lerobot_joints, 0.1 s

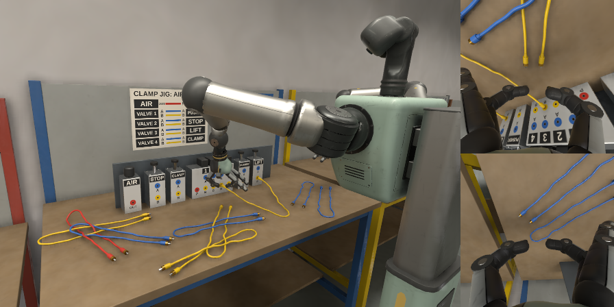R joints 131 63 -129 117 -77 11 49, 475 -365 186, 9 0 -100, 0 100 0, 24, tips 0 -22 129, 23 100 132, 0 20 130, -23 99 132. L joints 110 46 -124 103 -52 9 15, 573 226 102, 16 -22 -96, 67 74 -5, 24, tips 0 22 128, 23 -102 129, 0 -20 130, -23 -102 129. Torso joints 762. Base. Camera -337 809 527, 80 -54 -25, -55 -83 4
{"right_j1.pos": 131.2, "right_j2.pos": 62.9, "right_j3.pos": -129.3, "right_j4.pos": 116.7, "right_j5.pos": -77.3, "right_j6.pos": 10.8, "right_j7.pos": 49.3, "right_grip.pos": 19, "right_thumb_x.pos": 0.0, "right_thumb_y.pos": -21.8, "right_thumb_z.pos": 128.7, "right_index_x.pos": 23.0, "right_index_y.pos": 99.7, "right_index_z.pos": 131.8, "right_middle_x.pos": 0.0, "right_middle_y.pos": 20.3, "right_middle_z.pos": 130.5, "right_ring_x.pos": -23.0, "right_ring_y.pos": 99.4, "right_ring_z.pos": 132.0, "left_j1.pos": 110.3, "left_j2.pos": 46.3, "left_j3.pos": -124.3, "left_j4.pos": 102.8, "left_j5.pos": -52.4, "left_j6.pos": 8.8, "left_j7.pos": 14.5, "left_grip.pos": 19, "left_thumb_x.pos": 0.0, "left_thumb_y.pos": 21.7, "left_thumb_z.pos": 128.5, "left_index_x.pos": 23.0, "left_index_y.pos": -102.4, "left_index_z.pos": 129.5, "left_middle_x.pos": 0.0, "left_middle_y.pos": -19.9, "left_middle_z.pos": 130.2, "left_ring_x.pos": -23.0, "left_ring_y.pos": -102.4, "left_ring_z.pos": 128.9, "t1.pos": 762.0, "forward.pos": 0.0, "left.pos": 0.0, "turn_left.pos": 0.0}

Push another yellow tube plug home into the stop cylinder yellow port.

{"right_j1.pos": 131.1, "right_j2.pos": 62.7, "right_j3.pos": -129.3, "right_j4.pos": 116.5, "right_j5.pos": -77.2, "right_j6.pos": 10.8, "right_j7.pos": 49.3, "right_grip.pos": 19, "right_thumb_x.pos": 0.0, "right_thumb_y.pos": -22.0, "right_thumb_z.pos": 128.5, "right_index_x.pos": 23.0, "right_index_y.pos": 103.2, "right_index_z.pos": 128.4, "right_middle_x.pos": 0.0, "right_middle_y.pos": 20.2, "right_middle_z.pos": 130.6, "right_ring_x.pos": -23.0, "right_ring_y.pos": 102.9, "right_ring_z.pos": 127.9, "left_j1.pos": 108.4, "left_j2.pos": 46.2, "left_j3.pos": -124.6, "left_j4.pos": 102.3, "left_j5.pos": -51.2, "left_j6.pos": 7.6, "left_j7.pos": 14.0, "left_grip.pos": 19, "left_thumb_x.pos": 0.0, "left_thumb_y.pos": 21.5, "left_thumb_z.pos": 128.5, "left_index_x.pos": 23.0, "left_index_y.pos": -103.0, "left_index_z.pos": 128.8, "left_middle_x.pos": 0.0, "left_middle_y.pos": -20.1, "left_middle_z.pos": 129.7, "left_ring_x.pos": -23.0, "left_ring_y.pos": -103.3, "left_ring_z.pos": 128.2, "t1.pos": 762.0, "forward.pos": 0.0, "left.pos": 0.0, "turn_left.pos": 0.0}
